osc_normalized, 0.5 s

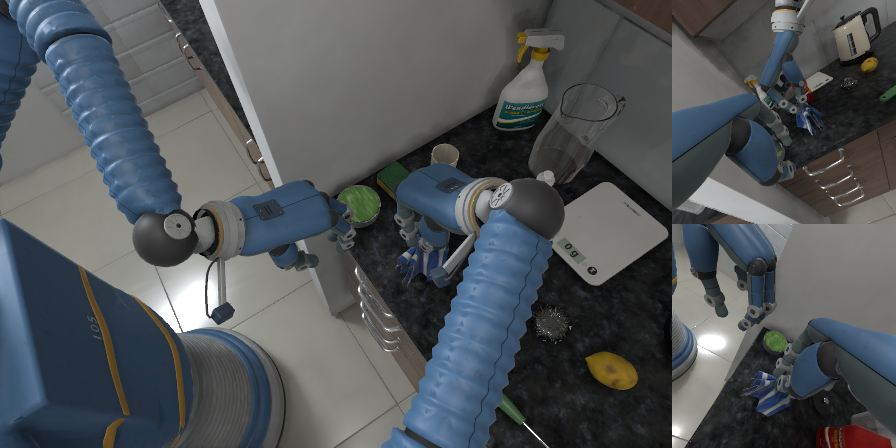R 756 -192 132, 1 0 -100, 4 100 0, 0, tips 27 61 199, 42 82 200, 13 83 200, -18 69 90. L 583 -116 148, 21 1 -98, -98 -3 -21, 36, tips 27 -44 198, 42 -106 199, 11 -106 200, -18 -65 106. Camera 488 -458 865, 17 46 -87, 85 -52 -10

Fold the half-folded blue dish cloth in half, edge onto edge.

[0.004, -0.230, 0.007, 0.000, 0.000, 0.000, 1.00, 0.000, 0.000, 0.000, 0.000, 0.000, 0.000, 0.000, 0.000, 0.000, 0.000, 0.000, 0.000, 0.000, 0.000, 0.000, 0.000, 0.000, 0.000, 0.53, 0.000, 0.000, 0.000, 0.000, 0.000, 0.000, 0.000, 0.000, 0.000, 0.000, 0.000, 0.000]
